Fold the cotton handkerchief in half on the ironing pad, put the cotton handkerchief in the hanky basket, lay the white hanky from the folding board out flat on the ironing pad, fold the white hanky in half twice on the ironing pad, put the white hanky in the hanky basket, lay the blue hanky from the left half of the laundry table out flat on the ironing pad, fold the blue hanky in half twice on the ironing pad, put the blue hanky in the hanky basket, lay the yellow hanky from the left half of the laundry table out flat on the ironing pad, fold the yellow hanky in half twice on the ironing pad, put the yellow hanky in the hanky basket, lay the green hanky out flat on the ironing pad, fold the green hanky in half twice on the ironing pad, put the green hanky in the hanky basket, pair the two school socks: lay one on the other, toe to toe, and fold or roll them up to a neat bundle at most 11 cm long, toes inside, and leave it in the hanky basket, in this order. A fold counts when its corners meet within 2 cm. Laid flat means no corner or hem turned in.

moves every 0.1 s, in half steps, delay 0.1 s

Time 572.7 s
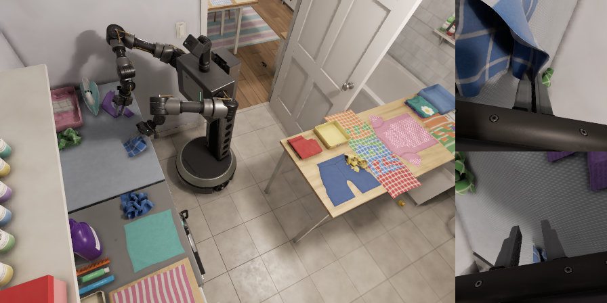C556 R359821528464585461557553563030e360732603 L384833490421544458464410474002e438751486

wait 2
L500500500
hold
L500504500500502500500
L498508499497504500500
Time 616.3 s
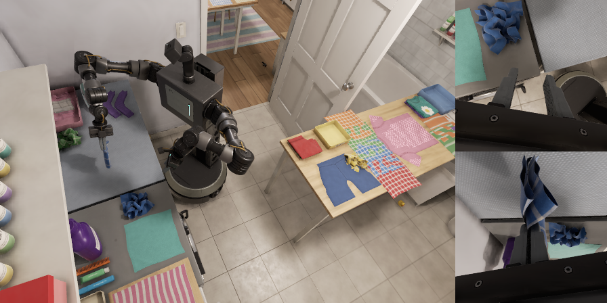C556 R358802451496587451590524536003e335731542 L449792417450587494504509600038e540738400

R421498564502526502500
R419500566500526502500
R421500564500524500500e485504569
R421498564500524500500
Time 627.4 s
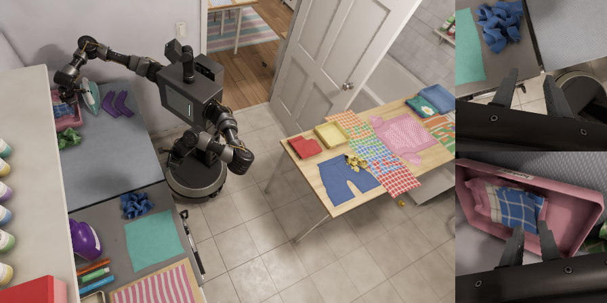C556 R283815539462589523563544436022e329735575 L449792417450587494504509600038e540738400

R537480513e512474523
R525486508e509484515
R514494503e504492506
Re502496502
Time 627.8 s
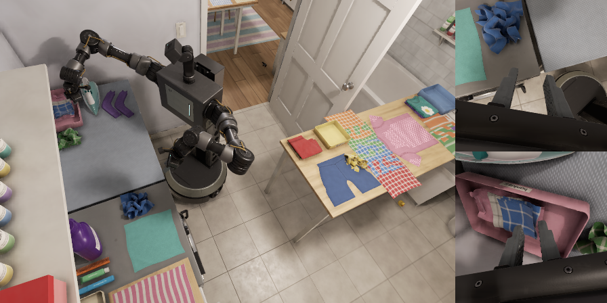C556 R290811541463590521564541435022e331729580 L449792417450587494504509600038e540738400

hold
hold
hold
R488506497502506500500
R472516494504514500500
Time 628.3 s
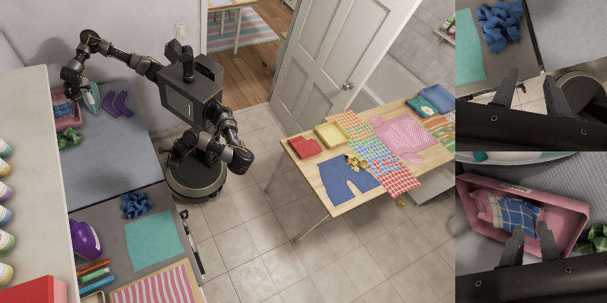C556 R290811541463590522563541435022e331729579 L449792417450587494504509600038e540738400

R457526491508522499500
R447532488512526499500
R445536488514528501500
R450540492512528501500
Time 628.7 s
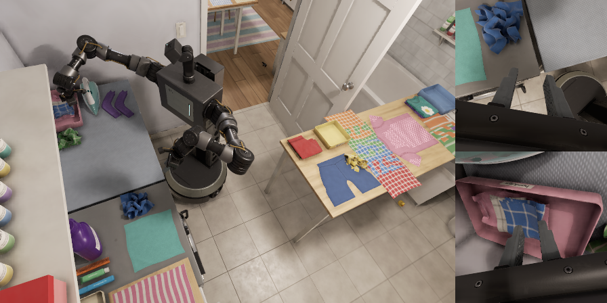C556 R281816540469589533553545428022e329733562 L449792417450587494504509600038e540738400

R463550505510524501500
R475558516508520501500
R484558521506514500500
R488554521506512500500
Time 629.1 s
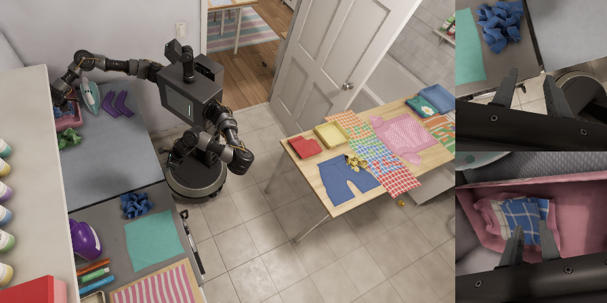C556 R275825540475587543542550424022e328741552 L449792417450587494504509600038e540738400

R493540516504508502500
R497526510502506502500
R500512506
hold
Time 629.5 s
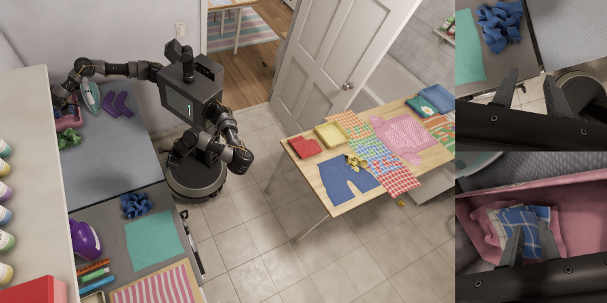C556 R273834544477585547536553423022e327749548 L449792417450587494504509600038e540738400

R500500500
hold
hold
hold
R500504500
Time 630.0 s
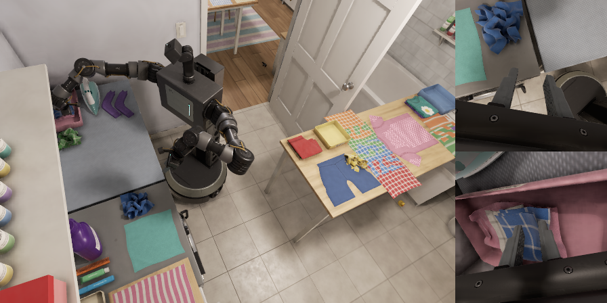C556 R273835544477585548536553423022e327749548 L449792417450587494504509600038e540738400

R500510500
R500514502
R498516506
R495514510
